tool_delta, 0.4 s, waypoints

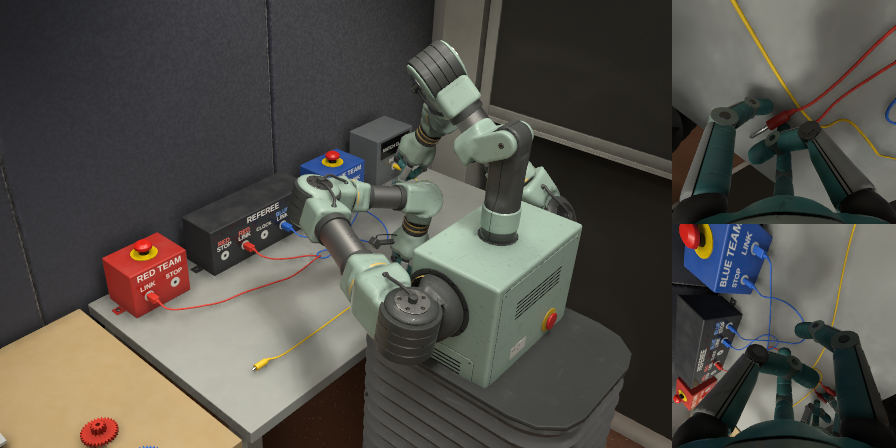R 162 858 1616, -36 87 34, 63 50 -59, 33, tips 0 28 102, 20 11 146, -19 12 147. L 159 1010 1396, -16 98 14, -71 -21 67, 33, tips 0 -29 102, 20 -11 147, -20 -11 147. Base. Camera 1027, 0 53 85, 100 -1 0

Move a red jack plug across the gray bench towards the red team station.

R500500500500500500499t500500500i499499499m500500500 L500500502500500500489t500500500i492505501m508505501 B500500500
